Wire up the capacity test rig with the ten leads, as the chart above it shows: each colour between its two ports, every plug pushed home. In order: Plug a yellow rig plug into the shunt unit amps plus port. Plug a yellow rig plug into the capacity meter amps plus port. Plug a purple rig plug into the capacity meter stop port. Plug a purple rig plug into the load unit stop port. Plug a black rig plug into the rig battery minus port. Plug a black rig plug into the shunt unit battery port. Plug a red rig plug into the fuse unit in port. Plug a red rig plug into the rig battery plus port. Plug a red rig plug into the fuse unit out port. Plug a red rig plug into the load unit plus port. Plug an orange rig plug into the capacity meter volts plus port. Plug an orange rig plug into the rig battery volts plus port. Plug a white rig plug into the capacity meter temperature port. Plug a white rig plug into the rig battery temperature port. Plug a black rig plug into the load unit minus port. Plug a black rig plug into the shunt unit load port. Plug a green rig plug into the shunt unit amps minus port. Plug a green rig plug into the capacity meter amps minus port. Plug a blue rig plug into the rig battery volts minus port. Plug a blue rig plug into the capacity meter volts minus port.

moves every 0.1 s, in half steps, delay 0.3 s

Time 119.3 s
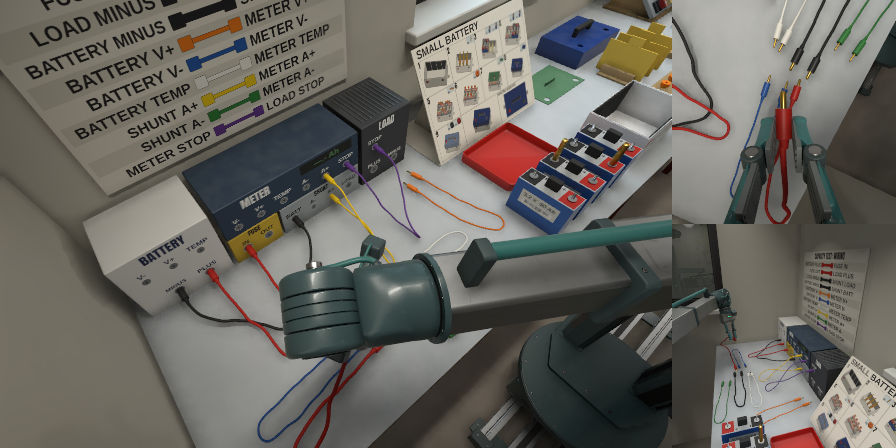C552 R497627304514593534593499464014e514577289

R412494615501446503500
R414500615502446501500
R417506614502448501500
R418516610500448500500
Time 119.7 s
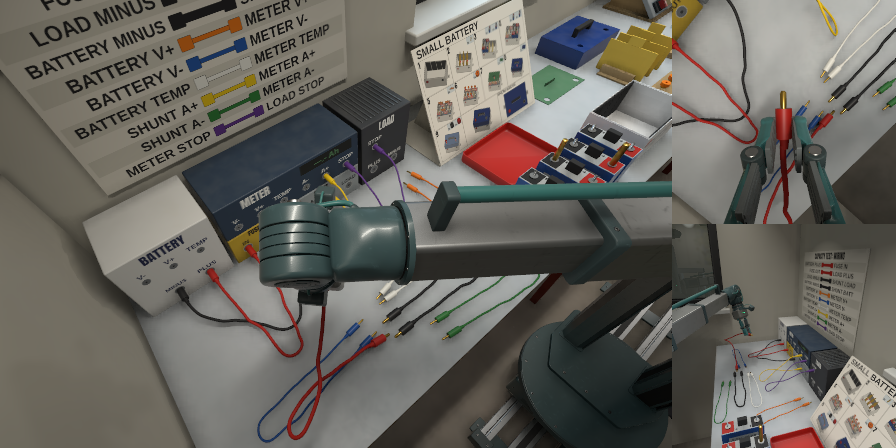C552 R485623320503593536600499492014e508573302

R420526605499450502500
R425538598499452502500
R432550592499454502500
R438568579499456502500
